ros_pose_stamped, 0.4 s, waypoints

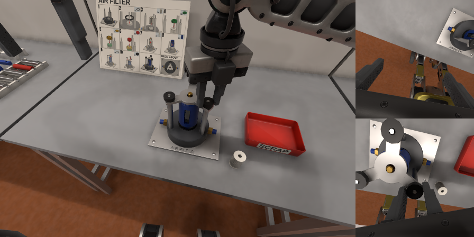R 382 -43 179, 0 -1 -100, 29 -96 1, 29. L 331 229 315, 0 0 -100, 0 -100 0, 110. Base. Head 5 50. Camera 117 7 424, 64 6 -77, 9 -100 0
right_pose: {position: {x: 0.3823, y: -0.0426, z: 0.1792}, orientation: {x: 0.989, y: 0.145, z: -0.002, w: 0.003}}
right_gripper: {position: 0.0291}
left_pose: {position: {x: 0.3313, y: 0.2294, z: 0.3150}, orientation: {x: 1.000, y: 0.000, z: 0.000, w: 0.000}}
left_gripper: {position: 0.1100}
base: {forward: 0.0000, left: 0.0000, turn_left: 0.000}
head: {pan: 0.086, tilt: 0.873}

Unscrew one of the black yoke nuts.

right_pose: {position: {x: 0.3814, y: -0.0427, z: 0.1787}, orientation: {x: 0.963, y: 0.268, z: -0.001, w: 0.003}}
right_gripper: {position: 0.0257}
left_pose: {position: {x: 0.3317, y: 0.2293, z: 0.3150}, orientation: {x: 1.000, y: 0.000, z: 0.000, w: 0.001}}
base: {forward: 0.0000, left: 0.0000, turn_left: -0.001}
head: {pan: 0.086, tilt: 0.871}
